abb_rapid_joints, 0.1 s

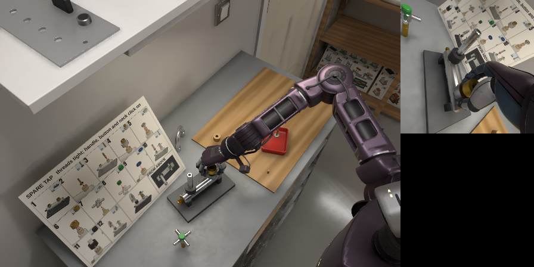R joints 107 40 -119 114 -115 42 -127, 499 -57 84, -1 -1 -100, 82 57 -1, 30, tips 12 19 104, 20 61 105, 5 62 105, -8 34 54, -18 33 49. Torso joints 693. Base. Camera 193 365 965, 39 -47 -79, -78 -63 -1
MoveAbsJ [107.3,39.6,-118.9,113.8,-115.0,41.9,-126.8], vmax, fine, tool0;
g_MoveTo 29.7;
Set_thumb [12.3,18.9,104.1];
Set_index [20.4,60.7,105.0];
Set_middle [5.3,61.7,104.8];
Set_ring [-8.3,33.9,53.9];
Set_little [-17.9,32.9,49.0];
Set_torso [692.6];
Set_base [0.0,0.0,0.0];

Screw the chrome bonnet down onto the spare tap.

MoveAbsJ [104.1,35.7,-113.9,117.5,-125.9,62.4,-95.4], vmax, fine, tool0;
g_MoveTo 14.0;
Set_thumb [15.3,46.9,95.1];
Set_index [18.4,44.7,101.0];
Set_middle [4.3,45.7,99.8];
Set_ring [-8.3,33.4,52.1];
Set_little [-16.9,32.9,47.0];
Set_base [0.0,-0.2,0.0];
